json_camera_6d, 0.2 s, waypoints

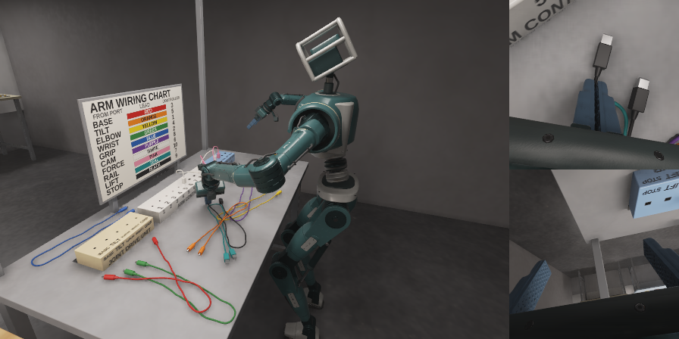R -13 -269 1652, -63 61 47, -31 36 -88, 110. L -196 132 1164, -20 61 76, 93 -11 34, 2. Base. Camera 598, 3 -92 -39
{"right": {"position": [-0.013, -0.269, 1.652], "rotation": [0.710, 0.703, 0.040, -0.305, 0.358, -0.882], "gripper": 0.110}, "left": {"position": [-0.196, 0.132, 1.164], "rotation": [-0.293, -0.783, 0.549, 0.935, -0.114, 0.337], "gripper": 0.002}, "base": [0.000, 0.000, 0.000]}

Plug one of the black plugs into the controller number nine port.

{"right": {"position": [-0.013, -0.269, 1.652], "rotation": [0.710, 0.703, 0.040, -0.305, 0.358, -0.882], "gripper": 0.110}, "left": {"position": [-0.195, 0.132, 1.164], "rotation": [-0.293, -0.782, 0.550, 0.934, -0.113, 0.338], "gripper": 0.000}, "base": [0.000, 0.000, 0.000]}
